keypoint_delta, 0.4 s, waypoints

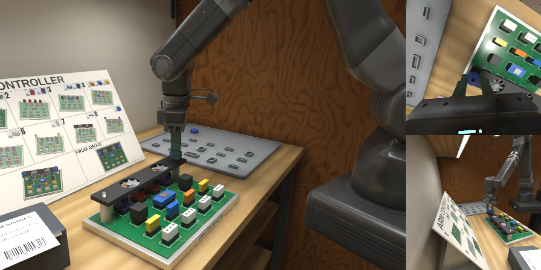R -58 284 697, 0 100 0, -1 0 -100, 29. Base. Camera 375, 1 32 95, 100 -4 0

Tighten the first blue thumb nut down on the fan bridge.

R499500499501500516501500486 B500500500
